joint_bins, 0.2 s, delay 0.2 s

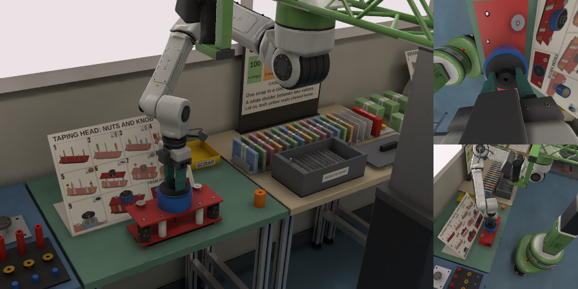R joints -2 104 -132 120 -100 47 -157, 549 231 155, 0 0 -100, 99 13 0, 43. Torso joints 562. Base. Camera -572 830 931, 74 -49 -46, -54 -84 4

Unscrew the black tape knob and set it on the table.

133 122 134 128 125 136 204 116 128 128 128 128
